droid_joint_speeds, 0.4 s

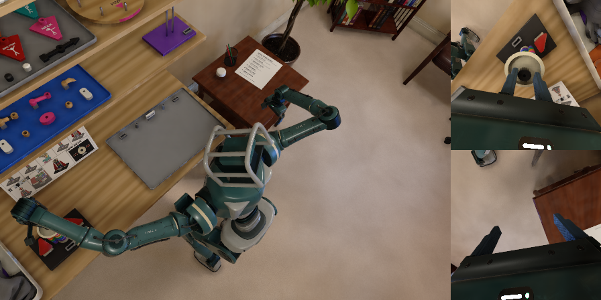R joints 43 137 -68 126 111 -61 90, 169 -518 74, 0 0 -100, 98 -17 0, 110. L joints 130 66 -117 47 -85 109 104, 423 626 234, 0 -1 -100, 82 58 0, 33. Torso joints 223. Base. Camera -148 539 1553, 21 -43 -88, -74 -66 15

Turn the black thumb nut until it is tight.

[0.00, 0.00, 0.00, 0.00, 0.00, 0.00, 0.00, 0.00, 0.00, 0.01, 0.01, 0.02, 0.00, -0.01, 0.08, 0.80, 0.000, 0.000, 0.000, 0.000]
